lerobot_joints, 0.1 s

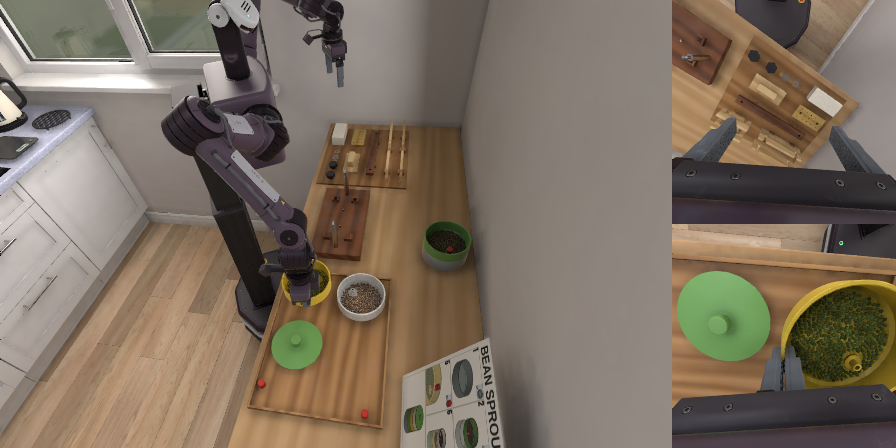R joints 38 145 -97 122 -35 15 91, 49 -560 86, 0 0 -100, 33 94 0, 2. L joints 155 28 -118 112 -76 54 167, 383 108 373, 0 0 -100, 0 100 0, 110. Torso joints 764. Base. Camera 10 -1100 956, 18 66 -73, 94 -33 -7
{"right_j1.pos": 37.8, "right_j2.pos": 145.3, "right_j3.pos": -97.4, "right_j4.pos": 122.5, "right_j5.pos": -34.7, "right_j6.pos": 15.3, "right_j7.pos": 91.4, "right_grip.pos": 2, "left_j1.pos": 155.3, "left_j2.pos": 27.7, "left_j3.pos": -118.0, "left_j4.pos": 112.2, "left_j5.pos": -76.2, "left_j6.pos": 54.3, "left_j7.pos": 166.5, "left_grip.pos": 100, "t1.pos": 763.7, "forward.pos": 0.0, "left.pos": 0.0, "turn_left.pos": 0.0}

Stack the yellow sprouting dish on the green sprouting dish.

{"right_j1.pos": 36.7, "right_j2.pos": 144.6, "right_j3.pos": -91.7, "right_j4.pos": 122.0, "right_j5.pos": -37.6, "right_j6.pos": 17.5, "right_j7.pos": 94.4, "right_grip.pos": 0, "left_j1.pos": 155.2, "left_j2.pos": 27.6, "left_j3.pos": -118.0, "left_j4.pos": 112.1, "left_j5.pos": -76.2, "left_j6.pos": 54.3, "left_j7.pos": 166.5, "left_grip.pos": 100, "t1.pos": 763.8, "forward.pos": 0.1, "left.pos": 0.1, "turn_left.pos": 0.0}
